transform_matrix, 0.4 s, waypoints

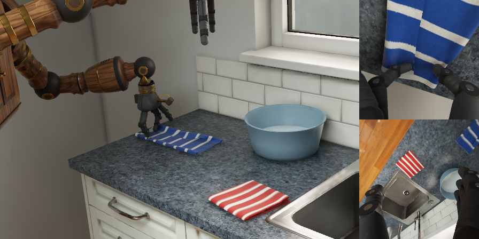R 685 30 446, 0 0 -100, 0 100 0, 126, tips 0 -75 145, 23 74 147, 0 74 147, -23 74 147. L 479 488 18, 2 4 -100, -45 -89 -4, 36, tips 0 33 143, 23 -99 132, 0 -20 144, -23 -100 131. Camera 682 -1374 718, -5 94 -34, 100 3 -8
right matrix: -1.000 -0.001 0.000 0.685 -0.001 1.000 0.001 0.030 0.000 0.001 -1.000 0.446; gripper: 0.126; thumb: 0.000 -0.075 0.145; index: 0.023 0.074 0.147; middle: 0.000 0.074 0.147; ring: -0.023 0.074 0.147
left matrix: 0.892 -0.451 0.015 0.479 -0.451 -0.892 0.035 0.488 -0.002 -0.038 -0.999 0.018; gripper: 0.036; thumb: 0.000 0.033 0.143; index: 0.023 -0.099 0.132; middle: 0.000 -0.020 0.144; ring: -0.023 -0.100 0.131

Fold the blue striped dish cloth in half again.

right matrix: -1.000 0.000 -0.001 0.686 0.000 1.000 0.000 0.031 0.001 0.000 -1.000 0.445
left matrix: 0.892 -0.451 0.015 0.482 -0.452 -0.892 0.034 0.495 -0.002 -0.037 -0.999 0.015; gripper: 0.056; thumb: 0.000 0.040 0.145; index: 0.023 -0.102 0.129; middle: 0.000 -0.034 0.147; ring: -0.023 -0.103 0.129
